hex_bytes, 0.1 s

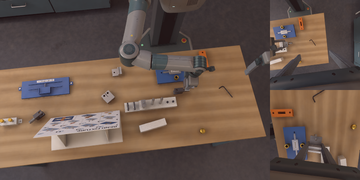R 308 1281 472, 0 100 -1, -7 -1 -100, 50. L 610 1037 450, 0 100 0, 99 0 12, 128. Base. Camera 1413, 0 95 32, 100 0 0

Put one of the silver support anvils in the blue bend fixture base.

8137008B87FA80178DB0F800800800800800800000800800800
